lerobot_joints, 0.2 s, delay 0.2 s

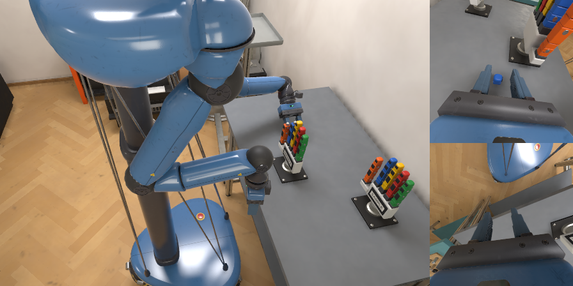R joints 7 -39 143 0 -104 8, 200 -231 927, 0 0 -100, 26 97 0, 42. L joints 13 17 60 57 -94 72, 515 126 859, 1 -86 -51, -100 -1 0, 42. Torso joints 751. Base. Camera -39 -733 1770, 15 68 -72, 98 -22 1
{"right_j1.pos": 6.9, "right_j2.pos": -38.6, "right_j3.pos": 142.6, "right_j4.pos": -0.2, "right_j5.pos": -104.0, "right_j6.pos": 7.9, "right_grip.pos": 45, "left_j1.pos": 13.3, "left_j2.pos": 17.4, "left_j3.pos": 59.6, "left_j4.pos": 57.4, "left_j5.pos": -94.0, "left_j6.pos": 72.0, "left_grip.pos": 45, "t1.pos": 751.2, "forward.pos": 0.0, "left.pos": 0.0, "turn_left.pos": 0.0}

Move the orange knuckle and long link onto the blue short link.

{"right_j1.pos": 6.9, "right_j2.pos": -38.6, "right_j3.pos": 142.7, "right_j4.pos": -0.2, "right_j5.pos": -103.9, "right_j6.pos": 8.0, "right_grip.pos": 45, "left_j1.pos": 17.7, "left_j2.pos": 11.4, "left_j3.pos": 56.7, "left_j4.pos": 76.7, "left_j5.pos": -103.3, "left_j6.pos": 65.5, "left_grip.pos": 45, "t1.pos": 751.2, "forward.pos": 0.1, "left.pos": -0.1, "turn_left.pos": 0.0}
